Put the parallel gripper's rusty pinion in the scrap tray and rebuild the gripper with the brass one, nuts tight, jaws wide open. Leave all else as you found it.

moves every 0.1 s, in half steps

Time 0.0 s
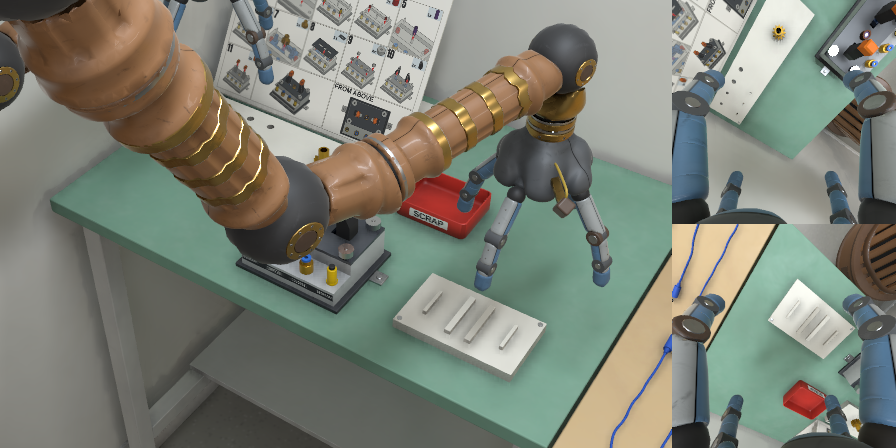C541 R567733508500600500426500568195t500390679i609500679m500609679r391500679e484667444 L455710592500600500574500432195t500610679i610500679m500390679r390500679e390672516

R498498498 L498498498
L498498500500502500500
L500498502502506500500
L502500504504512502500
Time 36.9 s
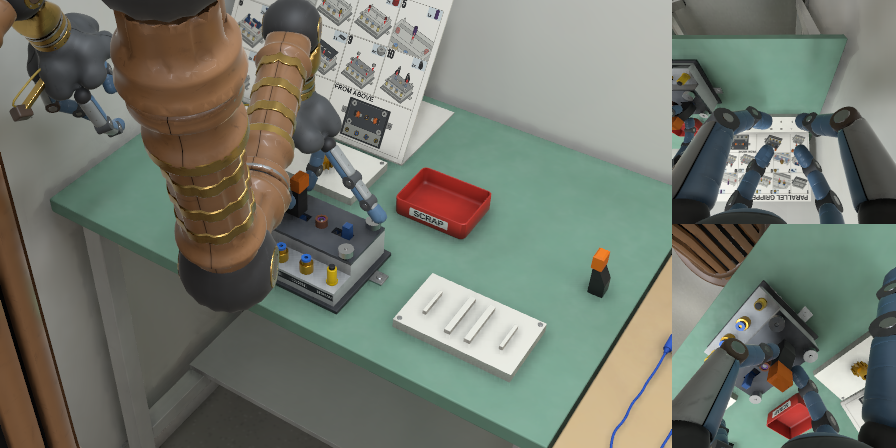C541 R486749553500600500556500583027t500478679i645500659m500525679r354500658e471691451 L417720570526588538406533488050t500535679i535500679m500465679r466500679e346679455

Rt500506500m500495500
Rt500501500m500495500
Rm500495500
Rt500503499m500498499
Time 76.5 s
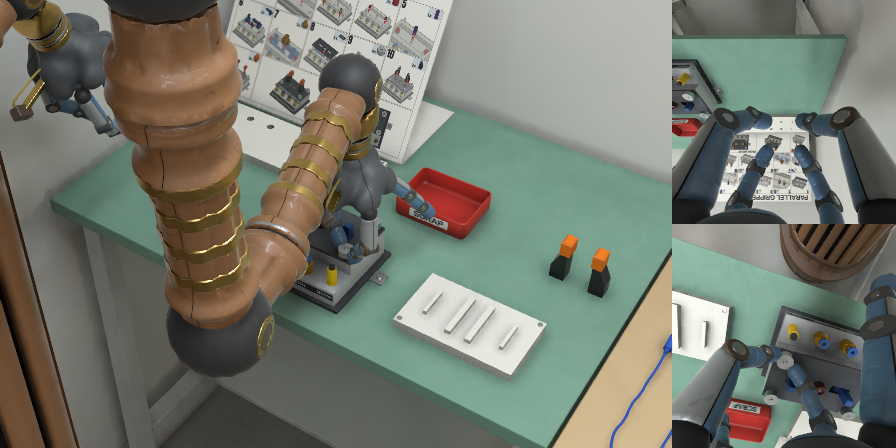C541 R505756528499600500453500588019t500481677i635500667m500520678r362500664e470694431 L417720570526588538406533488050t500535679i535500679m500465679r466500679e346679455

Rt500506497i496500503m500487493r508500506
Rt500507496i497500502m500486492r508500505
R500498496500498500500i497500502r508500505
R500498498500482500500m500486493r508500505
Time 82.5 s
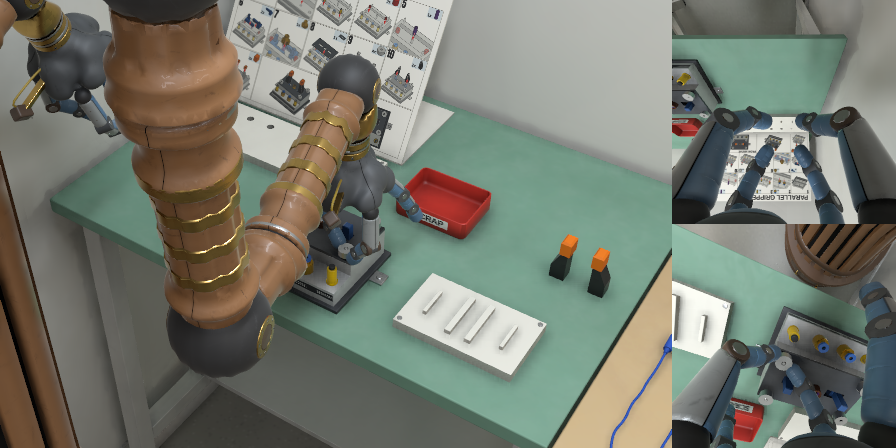C541 R505756528499600499442500581019t500481678i625500672m499519677r374500672e470694431 L417720570526588538406533488050t500535679i535500679m500465679r466500679e346679455

R500496498502416500500i492500504m502489494r506500503
R500496500500406500500
R500496500500406500500i496500502m503488494
R498496498500406500500r503500501
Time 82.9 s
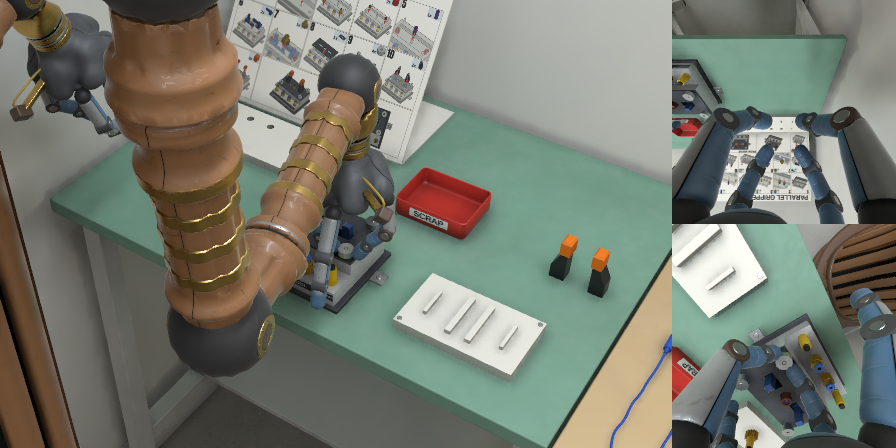C541 R505756528499600499406500535019t500481678i618500676m499519677r380500675e470694431 L417720569526588538406533488050t500535679i535500679m500465679r466500679e346679455

R498494498500406498500
R498496498502420498500r504500501
R498496498502442500500
R498496498500468500500
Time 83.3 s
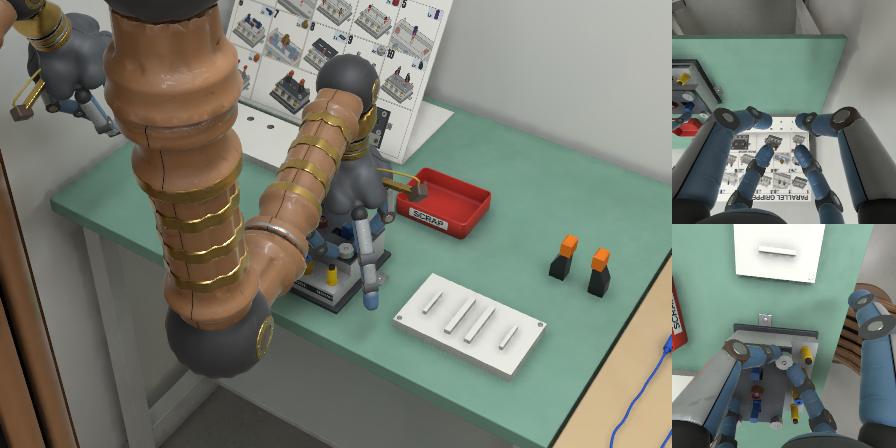C541 R505756528500600500404500471019t500481678i616500677m500519678r384500677e470695431 L417720570526588538406533488050t500535679i535500679m500465679r466500679e346678455

hold
R500496498500498500500
hold
hold
Rt500508496m501490495
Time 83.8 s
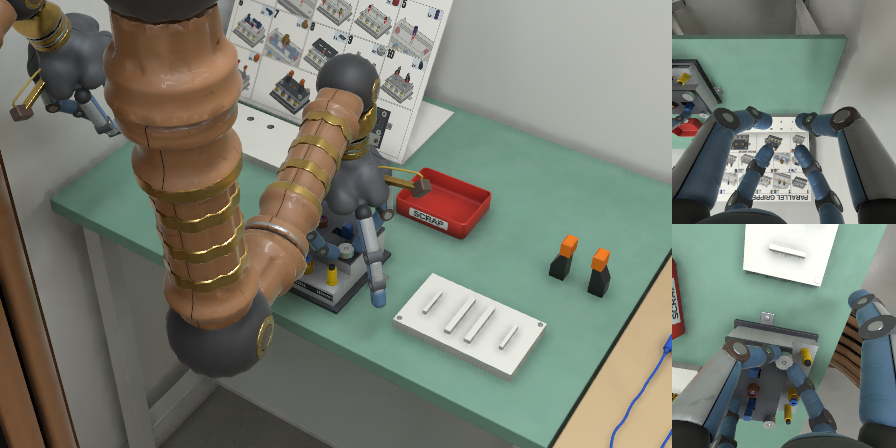C541 R505756528500600500407500462019t500481678i616500677m500520678r385500677e470694431 L417720570526588538406533488050t500535679i535500679m500465679r466500679e346678455

Rt500503498m501496498
Rt500499500m500501500
Rt500499500
Rt500498500m500501500
R498498498t500498500m500502500
Rt500497500i502500499m500503500r498500499
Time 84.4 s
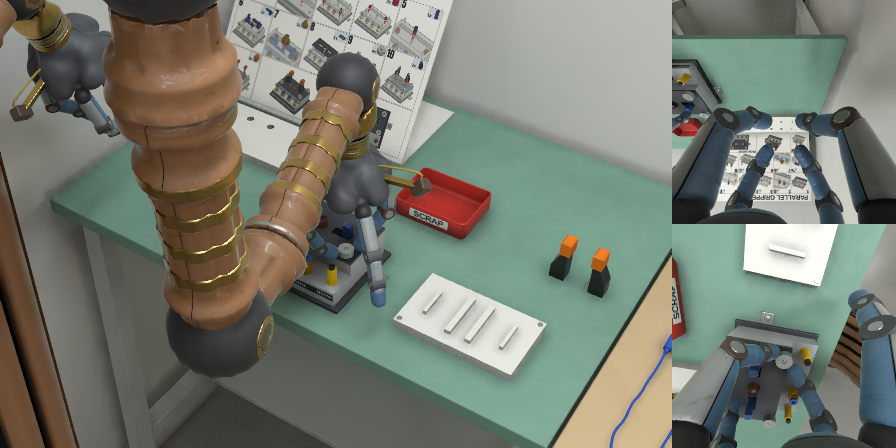C541 R505755528500600500407500462024t500478679i616500677m499522678r385500677e470694431 L417720570526588538406533488050t500535679i535500679m500465679r466500679e346678455

Rt500497500i506500497r494500498
Ri517500491r485500492
Ri519500489m500502500r483500490
Rt500499500i517500489r484500490
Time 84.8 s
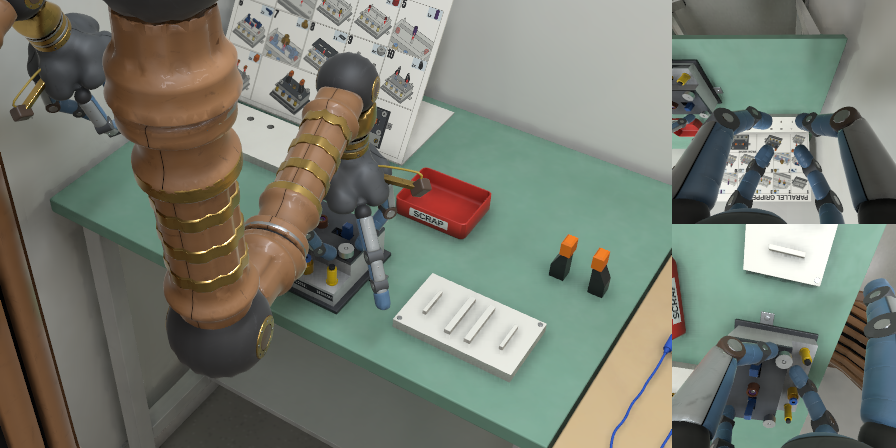C541 R505755528500600500407500462030t500475679i633500668m499525678r369500669e470694431 L417720570526588538406533488050t500535679i535500679m500465679r466500679e346679455

Ri513500490r487500491
R500500498500502500500i510500492r490500493
R500500498500518500500i507500494r492500494
R500498498500538500500r495500496
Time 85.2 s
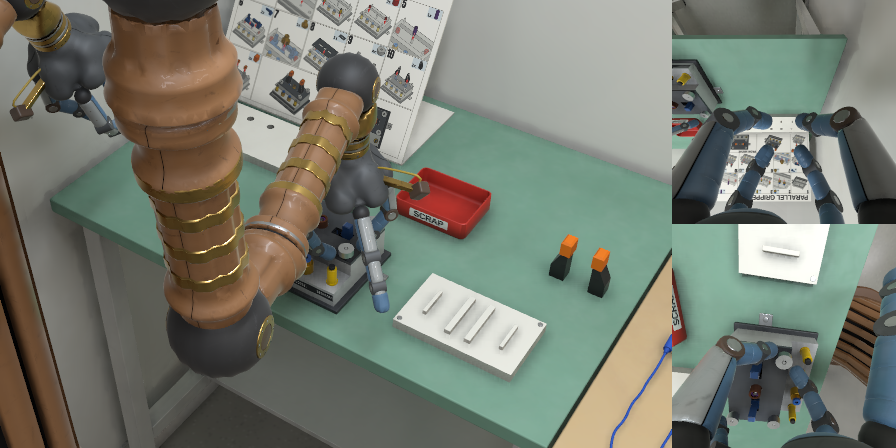C541 R505756528500600500404500472031t500475679i645500659m499525678r356500659e470694431 L417720570526588538406533488050t500535679i535500679m500465679r466500679e346679455

R498498498500562500500r497500498
R498498498500582500500
R498500498500592500500
R498500498500594500500
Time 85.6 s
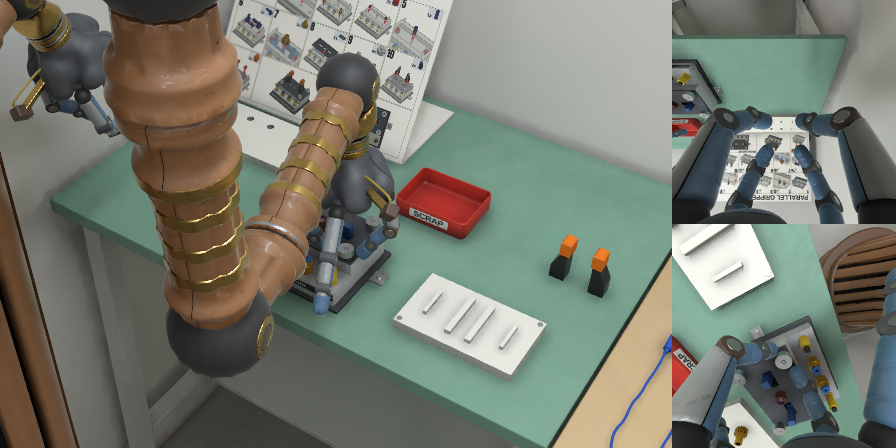C541 R504756528500600500406500534031t500475679i646500658m499526678r355500659e470694431 L417720570526588538406533488050t500535679i535500679m500465679r466500679e346679455

R498500498500594500500
R500498498500594500500
R500498498500578500500
R500498498500558500500
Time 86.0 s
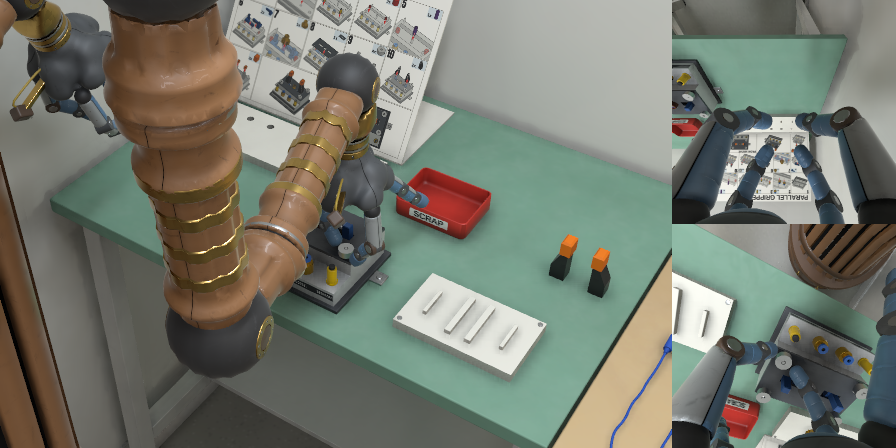C541 R505756528500600500445500584031t500475679i646500658m499526678r355500659e470694431 L417720570526588538406533488050t500535679i535500679m500465679r466500679e346679455

R500500498500532502500
R500500498500510502500
hold
hold
Rt500504500m501497500
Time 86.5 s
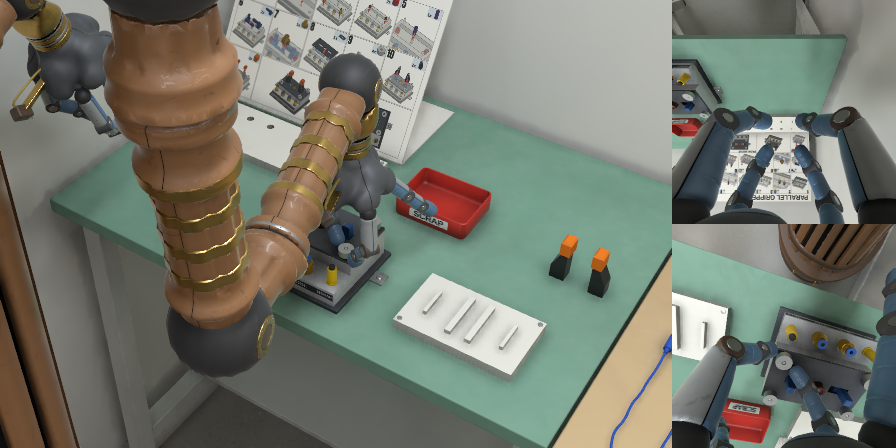C541 R505756528499600500453500588031t500475679i646500658m499526678r355500659e470694431 L417720570526588538406533488050t500535679i535500679m500465679r466500679e346679455

Rm501496500
Rt500504500
Rt500504500m500496500
Rt500504500m500496500
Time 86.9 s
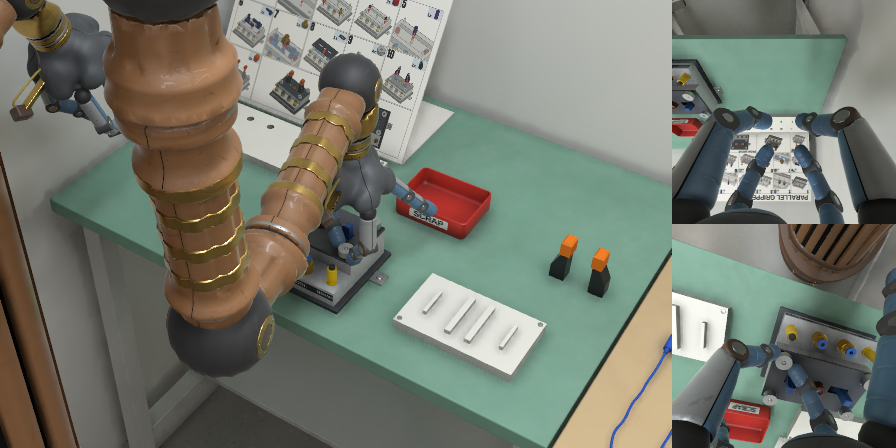C541 R505756528499600500453500588022t500480679i646500658m500521679r355500659e470694431 L417720570526588538406533488050t500535679i535500679m500465679r466500679e346679455

Rt500501500m500499500
Rt500504497i497500503m500494496r501500500
Rt500507495i492500506m500488493r505500504
Rt500509495m500486493r508500506
Ri492500506r507500505
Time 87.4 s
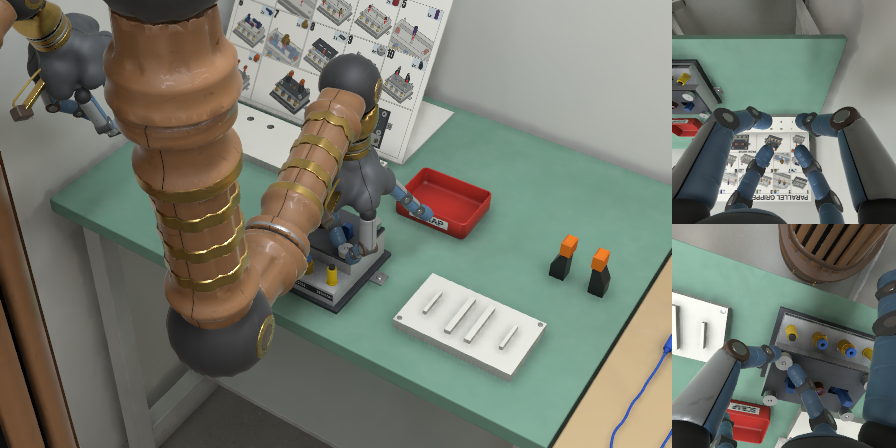C541 R505756528499600499453500588018t500481678i639500663m500519678r364500666e470694431 L417720570526588538406533488050t500535679i535500679m500465679r466500679e346679455

Ri492500506m500488494r505500503
Ri492500505r501500501
R498498498502492498500i492500505r499500499
R498498498502474498500i492500505m500488493
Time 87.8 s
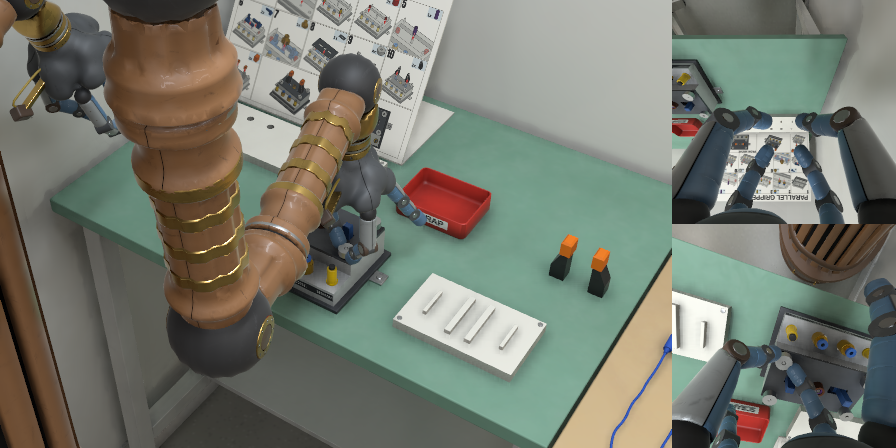C541 R505756528499600500451500587018t500481678i630500669m500519678r372500672e470695431 L417720570526588538406533488050t500535679i535500679m500465679r466500679e346679455

R500498498500452500500i492500505
R500498500500426500500i491500505r497500498
R500496500500410500500i492500504
R500496500500406500500
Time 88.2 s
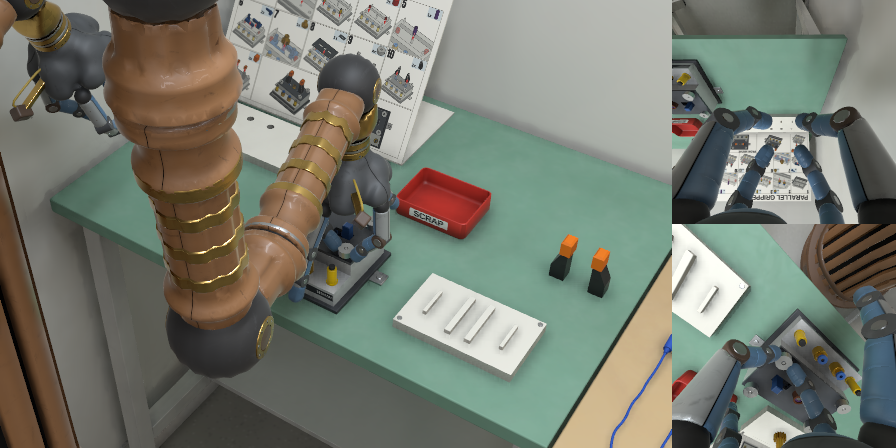C541 R505756528499600500419500559018t500481678i621500675m500519678r376500674e470694431 L417720570526588538406533488050t500535679i535500679m500465679r466500679e346679455

R500496500500406500500i496500502
R498496498500406500500
R498496498502412500500
R498496498502430500500
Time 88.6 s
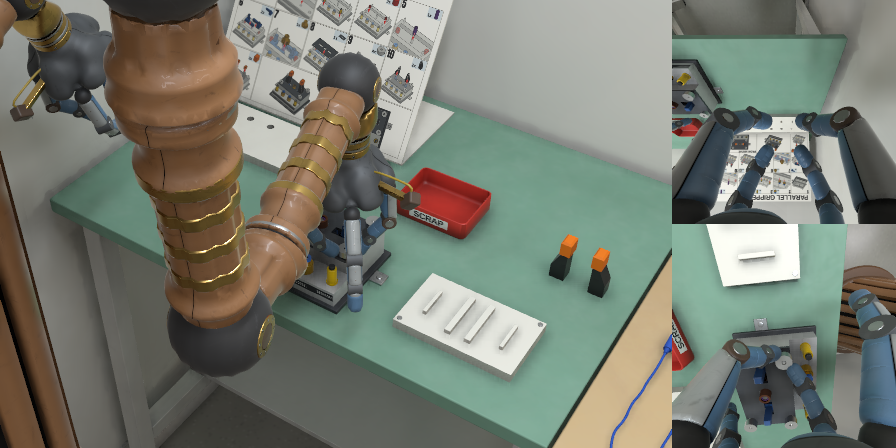C541 R505756528499600499401499483018t500481678i616500677m500519678r375500673e470694431 L417720570526588538406533488050t500535679i535500679m500465679r466500679e346679455

R498496498500454498500
R498496500500480498500
hold
R498496498500500500500
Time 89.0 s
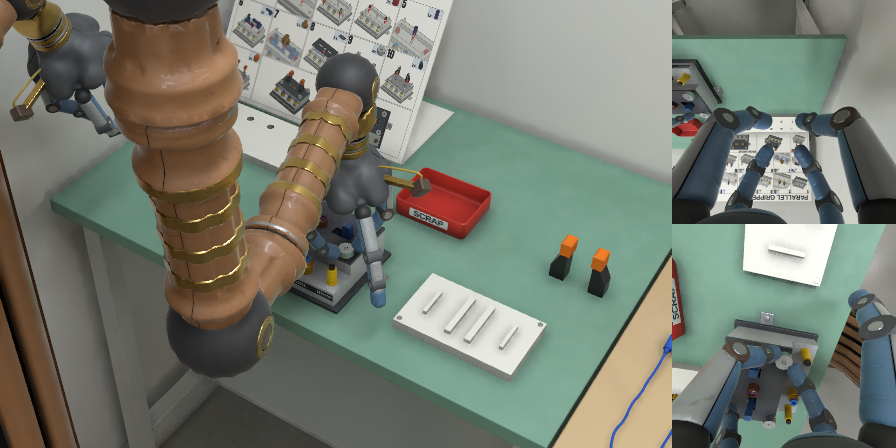C541 R505756528500600499407500463018t500481678i616500677m500519678r375500673e470694431 L417720570526588538406533488050t500535679i535500679m500465679r466500679e346678455

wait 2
Rt500505497m500493496r498500499
Rt500501500m500499500r499500500
Rt500499500m500501500
Rt500499500m500502500r501500500
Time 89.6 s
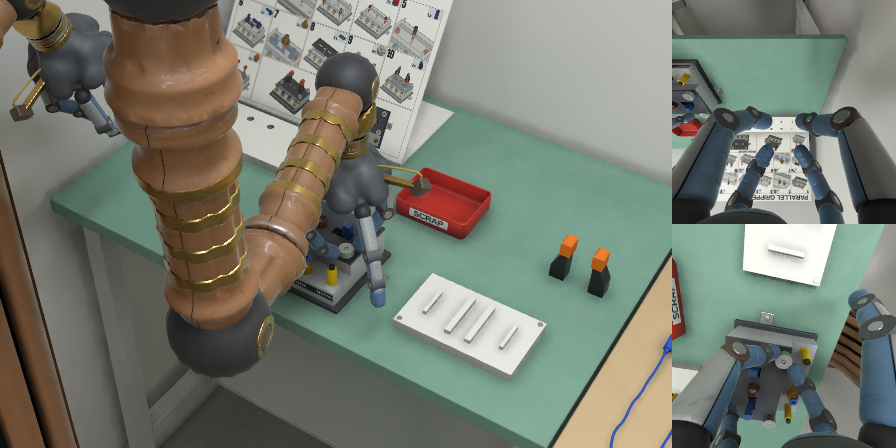C541 R505755528500600499407500463021t500479679i616500677m500520678r375500673e470694431 L417720570526588538406533488050t500535679i535500679m500465679r466500679e346678455

Rt500498499m500502499
Rt500498499m500503499
R500500498t500497499i502500499m500502500r495500497
Rt500498500i510500495m500502501r488500492
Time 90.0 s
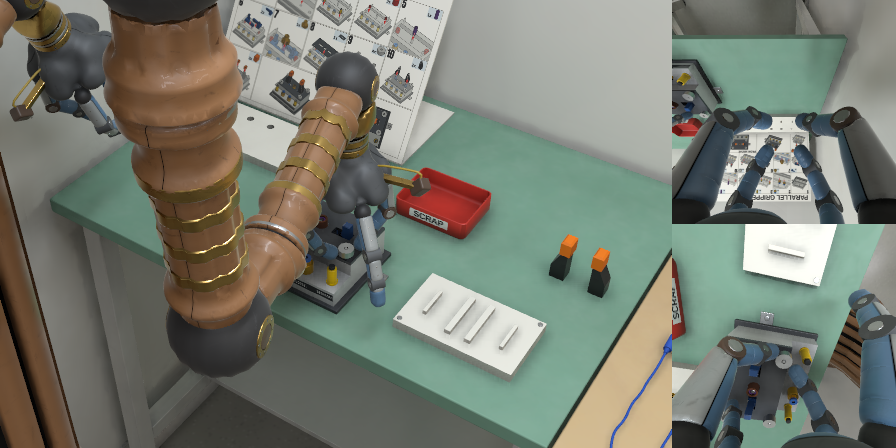C541 R505755528500600499407500463027t500476678i617500677m500523677r379500676e470694431 L417720570526588538406533488050t500535679i535500679m500465679r466500679e346679455

Rt500498501i517500491m500502501r481500487
Ri517500490m500502501r485500490
R500498498500508500500t500499501i516500489r481500486
R500500498500526500500i513500490r488500490
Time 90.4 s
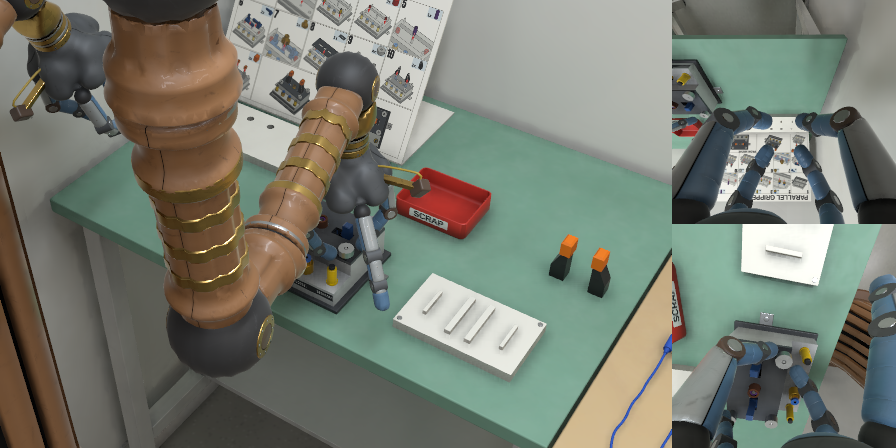C541 R505755528500600499406500465030t500475679i635500666m500524678r364500666e470694431 L417720570526588538406533488050t500535679i535500679m500465679r466500679e346679455

R498500498500548500500i510500492m500501501r491500493
R498500498502574500500i506500495
R500500498502590500500i503500497r495500496
R500500498500594500500r497500497
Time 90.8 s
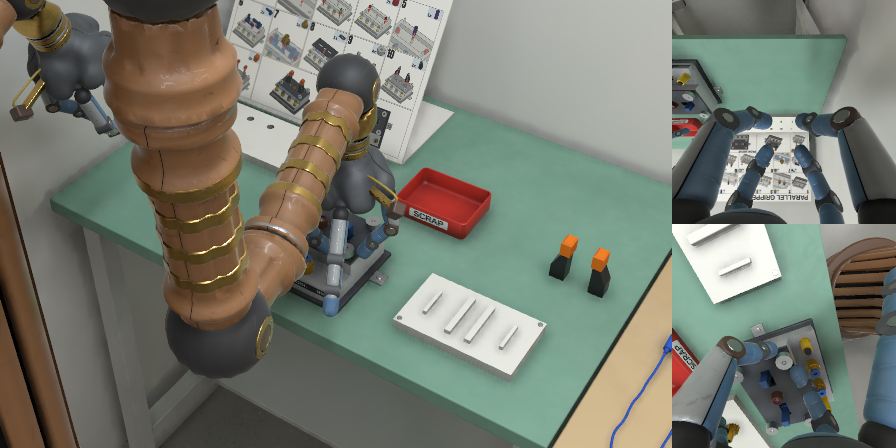C541 R505756528500600500403500525031t500475679i645500658m500526679r355500658e470695431 L417720570526588538406533488050t500535679i535500679m500465679r466500679e346679455

R500500498500594502500i501500499
R500500500500594502500r499500499
R498500500500588500500r496500496
R498498498500568500500
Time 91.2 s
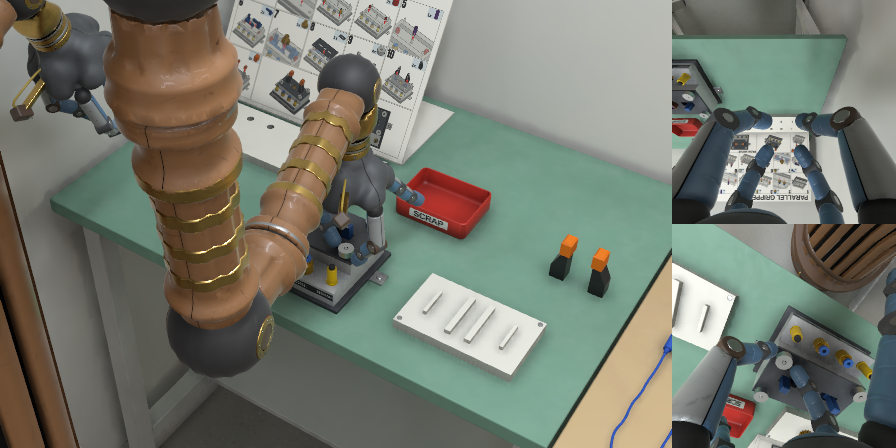C541 R505756528499600500441500581031t500475679i646500657m500526679r357500660e470694431 L417720570526588538406533488050t500535679i535500679m500465679r466500679e346679455

R498498498500544500500
R498498498500520500500
hold
R500498498500500500500
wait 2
R498500498t500505500m500495500r497500497
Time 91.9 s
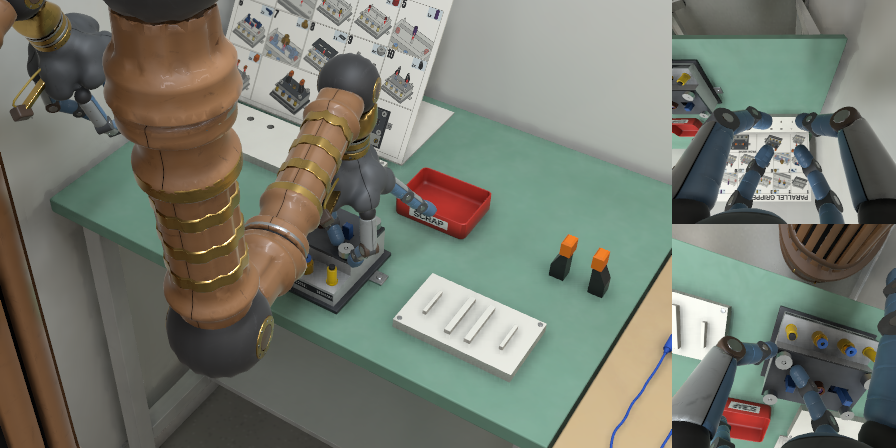C541 R505756528499600500453500588031t500475679i646500657m500526679r357500660e470694431 L417720570526588538406533488050t500535679i535500679m500465679r466500679e346679455

Rm500494500
Rt500506500m500494500
Rt500503499m500496498r497500497
Rt500505497i496500503m500492496r499500499
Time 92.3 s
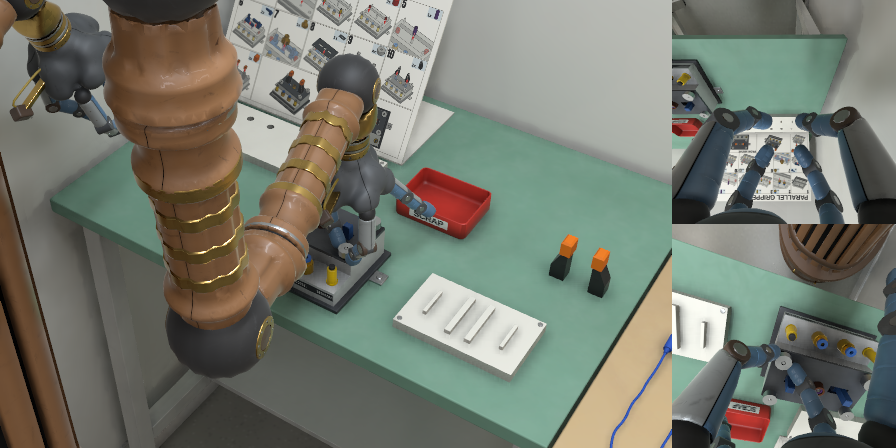C541 R505756528499600500453500588020t500480679i646500658m500520679r358500661e470694431 L417720570526588538406533488050t500535679i535500679m500465679r466500679e346679455

Rt500508495i492500506m500488493r503500502
Rt500510495i492500506m500486493r506500505
Ri492500506r507500505
Ri492500506r505500504
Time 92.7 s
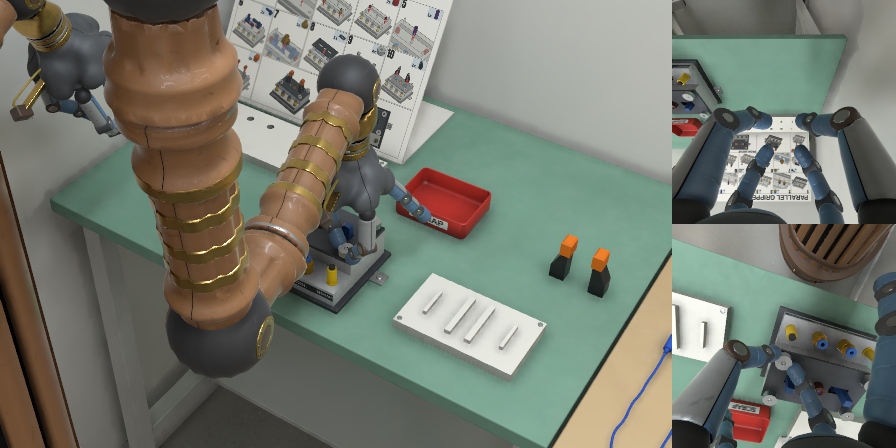C541 R505756528499600500453500588018t500481678i636500665m501518678r366500668e470695431 L417720570526588538406533488050t500535679i535500679m500465679r466500679e346679455

Ri492500505m499487493r504500503
R500498500500492500500i492500505r506500504
R498498500500474500500i492500505r503500502
R498496498500452500500i493500504m500487493
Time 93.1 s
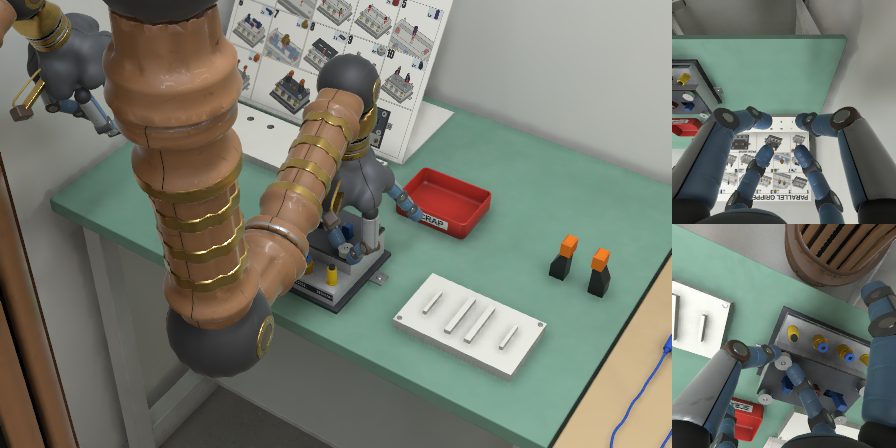C541 R504756528499600500445500584018t500481679i628500670m500518678r372500671e470694431 L417720569526588538406533488050t500535679i535500679m500465679r466500679e346679455

R500496498500426500500i493500504r501500501
R500496500500410500500i493500504m502487493
R500496500502406500500
R500496498502406500500i494500503r499500499
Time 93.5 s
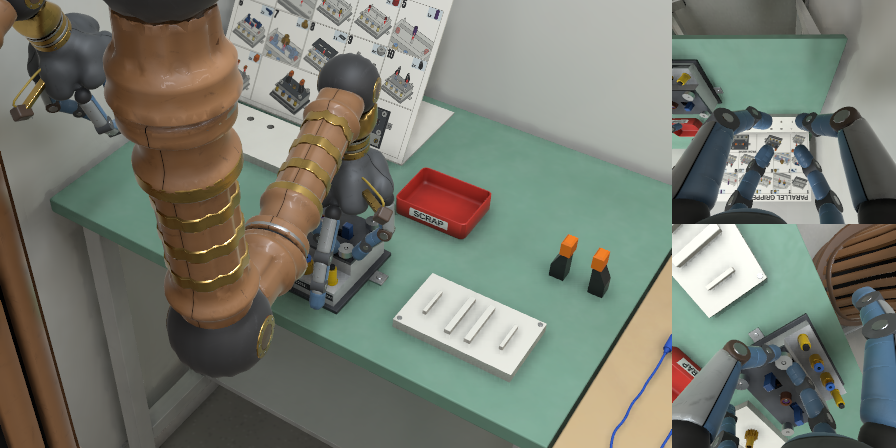C541 R505756528499600500404499526018t500481679i619500675m501518678r372500672e470694431 L417720570526588538406533488050t500535679i535500679m500465679r466500679e346679455

R498496498500404500500
R498496498500412498500m500487493r499500499
R498496498502432500500r503500502
R498496498500454500500
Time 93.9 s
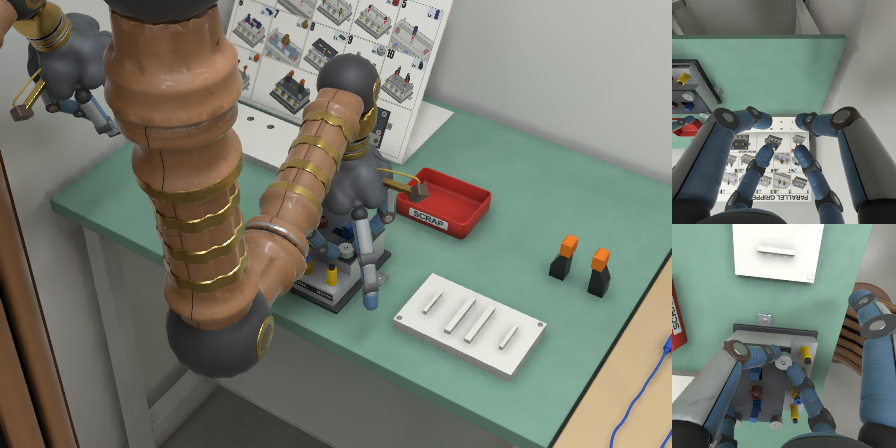C541 R505756528500600500405499468018t500481679i616500677m500518678r373500672e470695431 L417720570526588538406533488050t500535679i535500679m500465679r466500679e346679455

R498496500500478500500
hold
Rt500510495r500500499
hold
